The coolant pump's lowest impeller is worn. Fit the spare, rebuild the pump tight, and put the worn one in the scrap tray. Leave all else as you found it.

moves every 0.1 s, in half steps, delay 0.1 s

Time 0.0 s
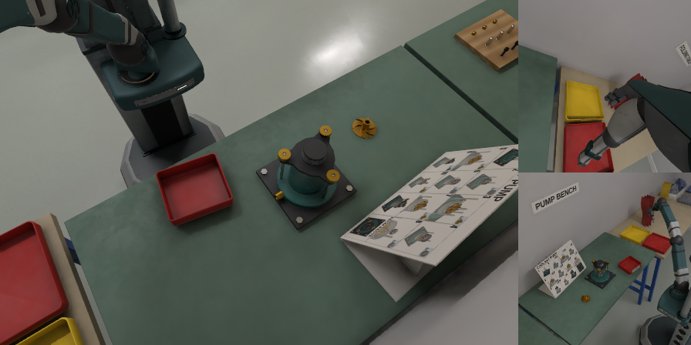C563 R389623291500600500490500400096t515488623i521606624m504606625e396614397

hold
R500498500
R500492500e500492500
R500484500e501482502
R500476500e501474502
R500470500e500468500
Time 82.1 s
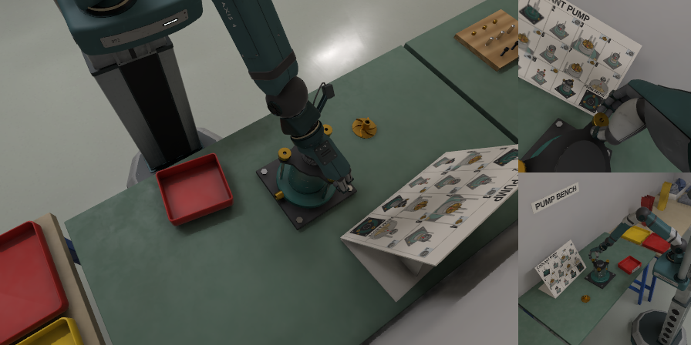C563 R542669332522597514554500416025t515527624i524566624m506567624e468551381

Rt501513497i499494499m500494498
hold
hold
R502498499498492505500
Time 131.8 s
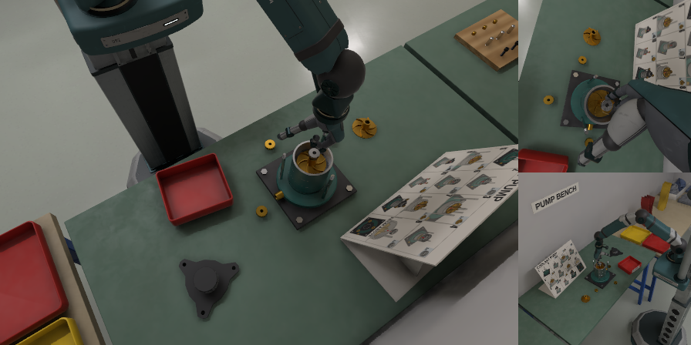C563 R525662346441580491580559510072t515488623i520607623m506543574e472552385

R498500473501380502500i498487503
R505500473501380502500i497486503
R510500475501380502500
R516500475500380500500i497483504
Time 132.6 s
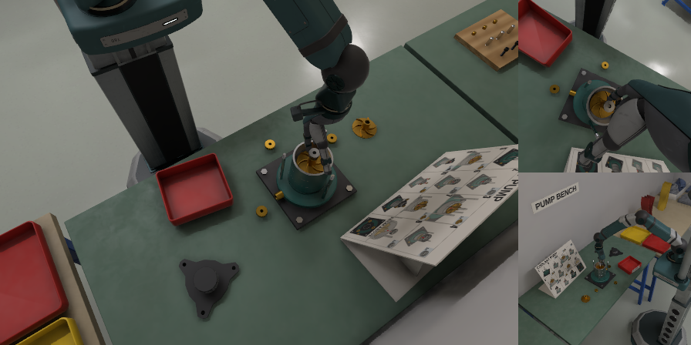C563 R533662338520580444473560575073t515488623i516608622m506543574e473553386

R495496481499480498500
R463492469497568497500
R453490488497610497500
R459488516499610498500i500505499
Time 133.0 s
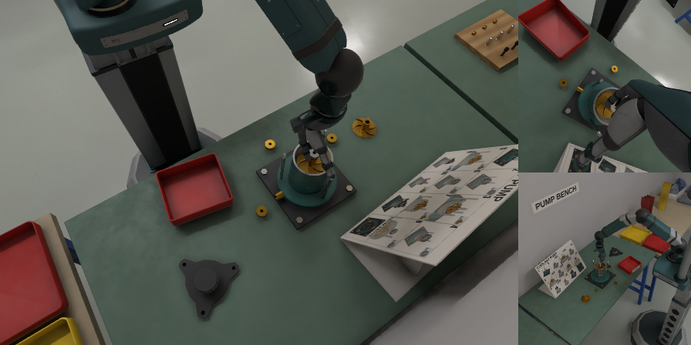C563 R530661334518580443476560576065t515488623i514592626m506543574e471552385

R476492522500570500500i501513498
R490496508i501514497
hold
R499500498
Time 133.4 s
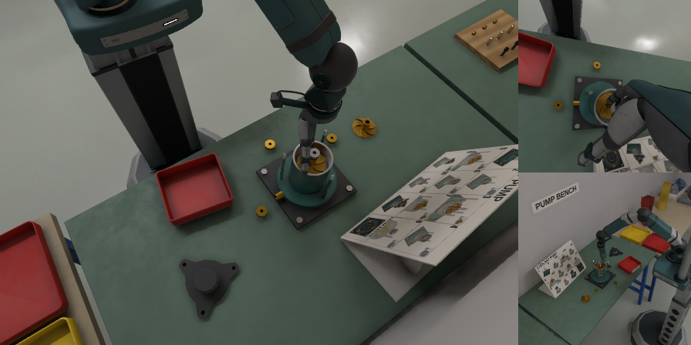C563 R525659337493580440509560579071t515488623i515604624m506543574e469549386

R501500502500504500500
R497498516500540500500
R492496531500586500500
R498494539500612500500
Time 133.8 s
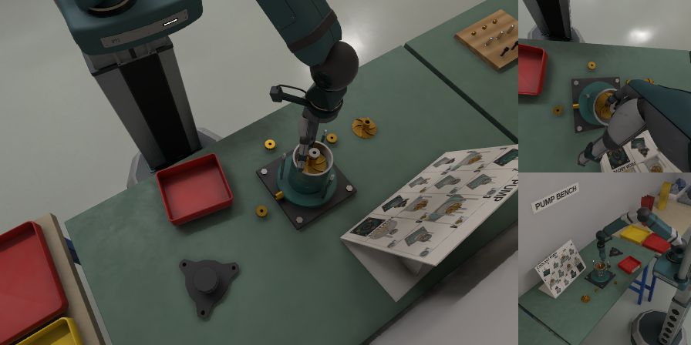C563 R524659339481580443526560576069t515488623i515601625m506543574e469549386

R508496538500618500500
R516500530500620500500
R520502525500620500500
R523500517500618500500
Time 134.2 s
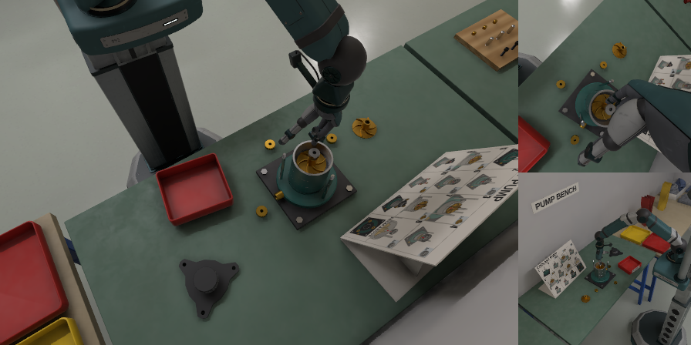C563 R524659348444580479575560528069t515488623i515601625m506543574e471550387

R526500512500618500500
R522502502500618500500
R519500495500618500500
R514500491500620500500
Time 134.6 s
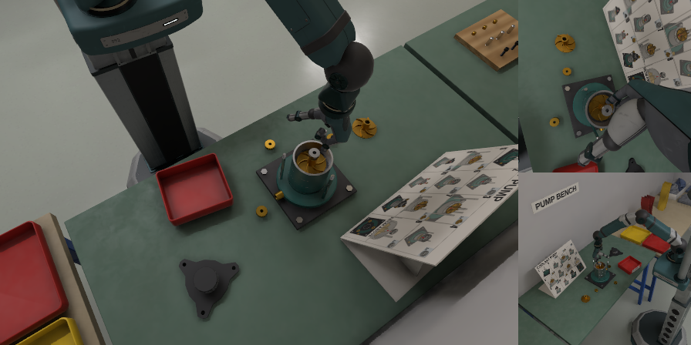C563 R530659352447580530569561460069t515488623i515601625m506543574e472552386

R509500490499620498500
R503500490499618498500
R499500492500618500500
R499500496500618500500
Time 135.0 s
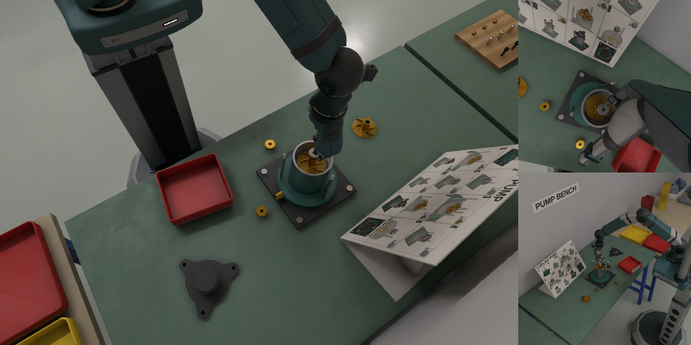C563 R533659351490580559513560421069t515488623i515601625m506543574e470551384

R500500500500618500500
R501498504500618500500
R503500507500620500500
R509504507500620500500
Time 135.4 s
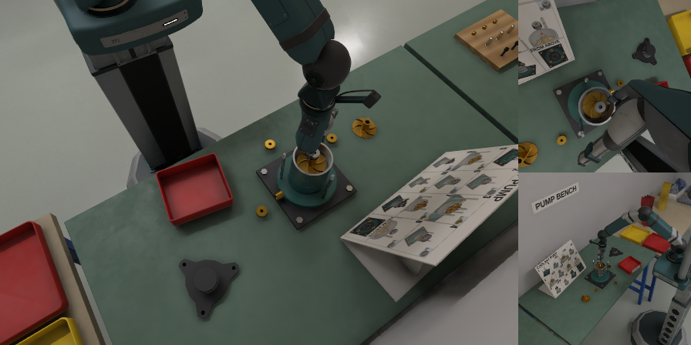C563 R535659350540580545447560440069t515488623i515601625m506543574e468547386

R513510506500618500500
R518512497500618500500
R522510490500616500500
R519508482500580500500
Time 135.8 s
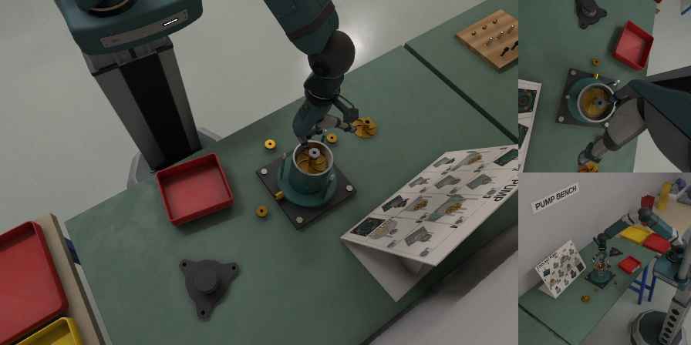C563 R539661349560580497420560504069t515488623i515601625m506543574e470547389

R515504477500528500500
R508502488500466500500i501504499
R504500505499412498500
R497502514499386498500i505500501
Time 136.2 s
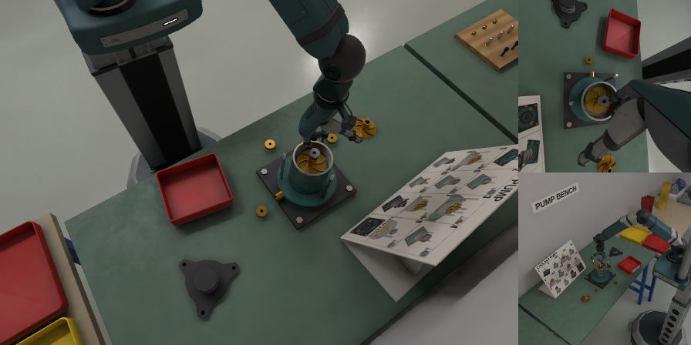C563 R541661347559580494420559508073t515488623i511607622m506543574e472550388

R493502515499378498500i506498501
R490500514499378498500i506497502
R487500511499378498500i506495503
R485502510499376498500i506493503
